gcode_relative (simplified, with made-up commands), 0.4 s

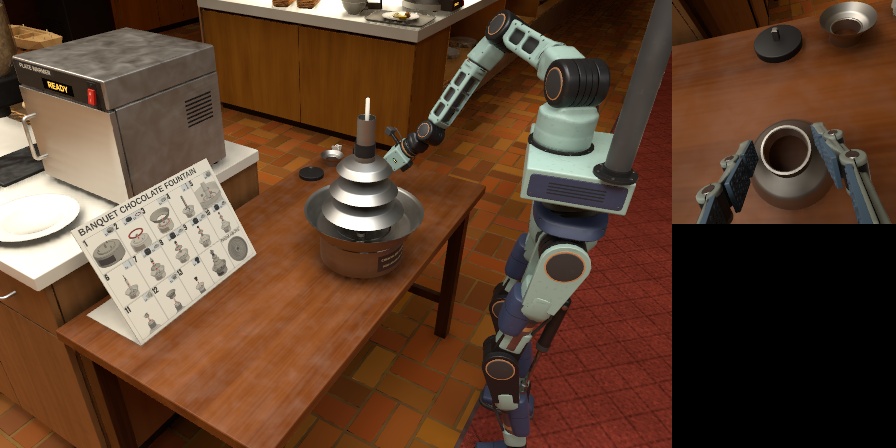R 574 -265 53, 70 -6 -71, -9 -100 0, 63. Base. Camera 151 1313 923, 27 -80 -54, -95 -33 1

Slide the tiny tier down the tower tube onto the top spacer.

G91 G1 X0.1 Y-0.2 Z-0.4 A0.0 B0.0 C0.0 S37.8
